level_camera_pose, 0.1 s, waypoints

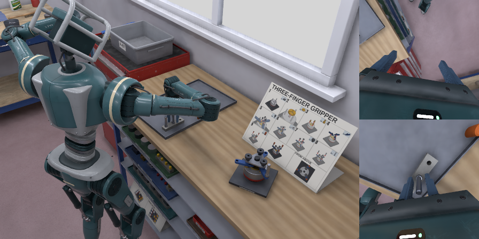R -41 979 1312, 0 100 0, 100 0 -10, 30. L -494 726 1477, 0 100 0, -100 0 4, 110. Base. Camera 1023, -1 60 80, 100 1 0
R490745578500600500600500490030 L376681619500600500400500504110 B500500500

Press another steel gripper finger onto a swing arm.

R490744578500600500600500490000
